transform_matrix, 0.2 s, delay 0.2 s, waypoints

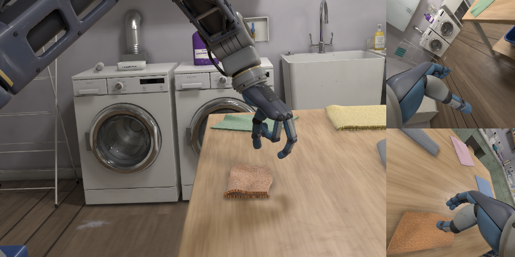R 630 -540 70, 7 14 -99, -56 -81 -16, 40, tips 13 13 104, 20 66 105, 5 66 106, -9 33 56. L 641 -41 215, 0 0 -100, -100 0 0, 81, tips 13 10 103, 18 -89 104, 3 -89 105, -11 -90 102. Camera -290 -481 318, 97 9 -22, 7 -100 -6
right matrix: 0.824 -0.561 0.074 0.630 -0.566 -0.812 0.142 -0.540 -0.019 -0.159 -0.987 0.070; gripper: 0.040; thumb: 0.013 0.013 0.104; index: 0.020 0.066 0.105; middle: 0.005 0.066 0.106; ring: -0.009 0.033 0.056
left matrix: 0.000 -1.000 -0.002 0.641 -1.000 0.000 0.001 -0.041 -0.001 0.002 -1.000 0.215; gripper: 0.081; thumb: 0.013 0.010 0.103; index: 0.018 -0.089 0.104; middle: 0.003 -0.089 0.105; ring: -0.011 -0.090 0.102

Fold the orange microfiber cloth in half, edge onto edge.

right matrix: 0.641 -0.766 0.050 0.640 -0.767 -0.637 0.071 -0.514 -0.022 -0.084 -0.996 0.082; index: 0.020 0.065 0.105; middle: 0.006 0.065 0.105
left matrix: 0.000 -1.000 -0.001 0.641 -1.000 0.000 0.000 -0.041 0.000 0.001 -1.000 0.215
